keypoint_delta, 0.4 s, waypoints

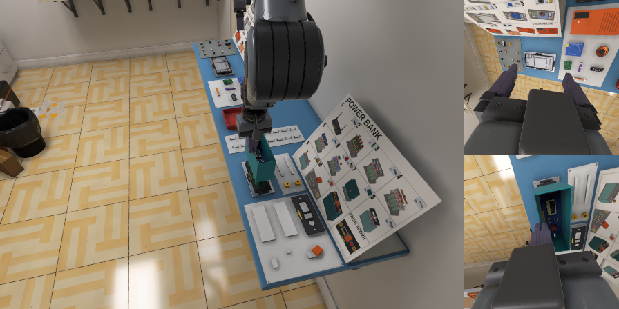R 59 637 626, 0 100 1, 97 0 22, 2. L 30 508 1283, 4 93 36, 4 35 -93, 94. Base. Camera 1622, 0 73 68, 100 0 0

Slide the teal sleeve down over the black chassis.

R500511501504500500495500498 L500500500 B500500500
